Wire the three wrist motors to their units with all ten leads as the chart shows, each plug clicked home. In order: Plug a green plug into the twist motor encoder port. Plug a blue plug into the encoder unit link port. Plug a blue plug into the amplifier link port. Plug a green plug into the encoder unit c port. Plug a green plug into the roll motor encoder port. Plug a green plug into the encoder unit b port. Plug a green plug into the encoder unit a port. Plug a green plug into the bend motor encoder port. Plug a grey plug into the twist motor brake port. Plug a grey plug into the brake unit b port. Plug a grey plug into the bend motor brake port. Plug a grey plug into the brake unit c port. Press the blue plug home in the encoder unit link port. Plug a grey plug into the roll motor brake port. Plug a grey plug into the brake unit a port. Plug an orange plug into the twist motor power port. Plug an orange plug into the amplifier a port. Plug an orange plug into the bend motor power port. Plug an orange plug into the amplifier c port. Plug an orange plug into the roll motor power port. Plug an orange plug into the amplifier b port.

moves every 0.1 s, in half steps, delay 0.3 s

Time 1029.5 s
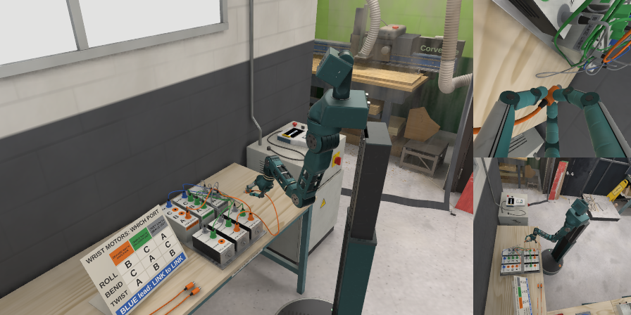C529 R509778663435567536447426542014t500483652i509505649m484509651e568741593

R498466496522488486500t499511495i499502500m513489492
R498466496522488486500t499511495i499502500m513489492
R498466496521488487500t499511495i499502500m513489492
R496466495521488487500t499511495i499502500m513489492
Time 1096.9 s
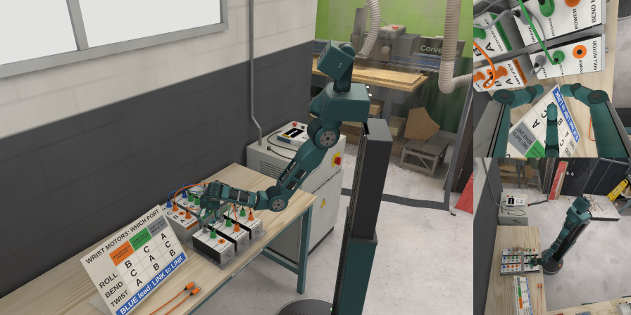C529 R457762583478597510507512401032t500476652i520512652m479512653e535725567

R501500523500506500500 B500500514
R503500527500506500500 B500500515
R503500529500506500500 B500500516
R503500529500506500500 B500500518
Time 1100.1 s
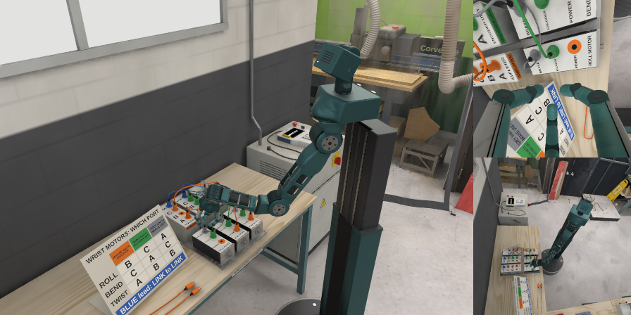C529 R457762578478597510510512401032t500476652i520512652m479512653e535725560

R503500544500510500500 B500500521
R503500544502510499500 B500500521
R504498542502508499500 B500500520
R503498540500508500500 B500500519
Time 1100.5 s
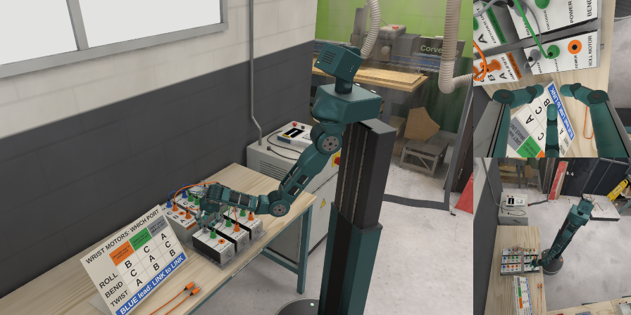C529 R457762578477597509510512401032t500476652i520512652m479512653e536725559

R503500538500508500500 B500500518
R503500538500508500500 B500500518
R504500535500508500500 B500500517
R503500533500506500500 B500500515
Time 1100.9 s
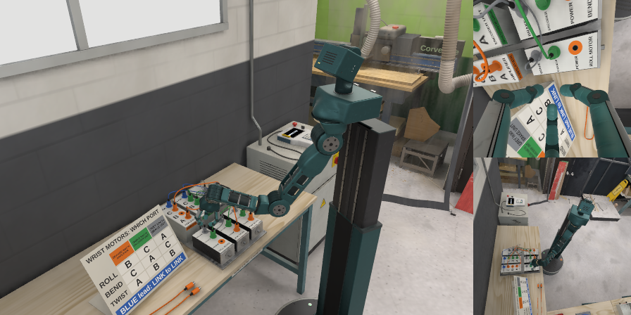C529 R457762578478597510510512401032t500476652i520512652m479512653e535725558

R503500533500506500500 B500500514
R502500532500506500500 B500500513
R503500527500506500500 B500500513
R504500524502506499500 B500500512
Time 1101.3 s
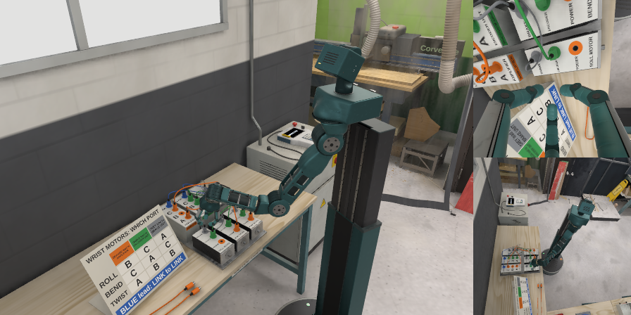C529 R457762579478597510509512401032t500476652i520512652m479512653e535725558

R503498523502506499500 B500500510
R503498523500506500500 B500500509
R502500521 B500500508
R501500519501502502500 B500500507
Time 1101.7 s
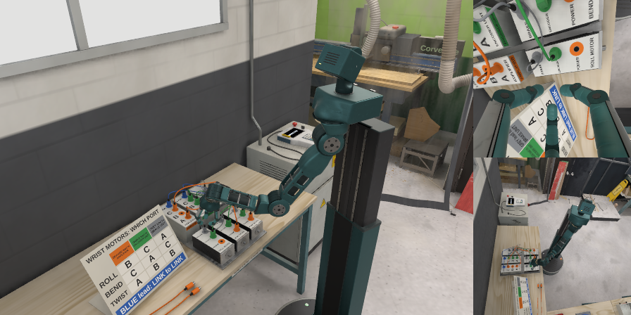C529 R457762580478597510509512401032t500476652i520512652m479512653e535724558

R501500517500504500500 B500500505
R502500514500504500500 B500500504
R500500511
R501500508 B500500502
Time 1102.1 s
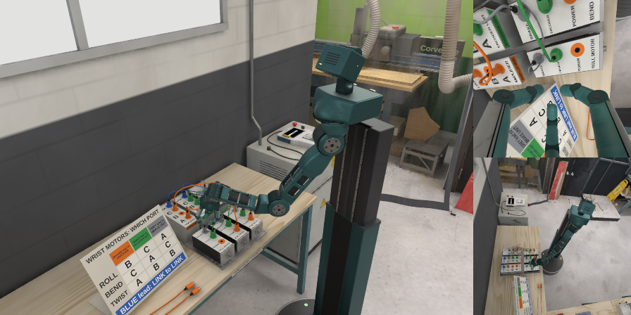C529 R457762581478597510508512401032t500476652i520512652m479512653e536724558

R503500512500502500500
R504500516500504500500
R504500514 B502500500
R506500508 B503500500
